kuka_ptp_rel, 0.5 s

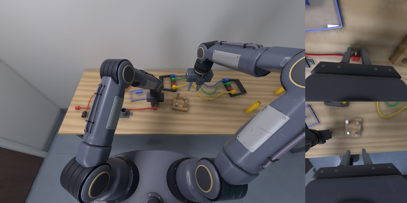R joints -2 25 5 96 -24 64 19, 472 -209 263, 0 1 -100, 0 -100 -1, 36. L joints -22 72 -3 77 -24 41 40, 516 -10 18, 0 0 -100, 0 -100 0, 30. Torso joints 585. Base. Camera 44 0 785, 55 1 -84, 1 -100 0

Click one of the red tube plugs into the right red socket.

L: PTP_REL {A1 0.07, A2 0.19, A3 -0.03, A4 -0.08, A5 0.00, A6 -0.04, A7 -0.03}
L: GRIP(0.3)
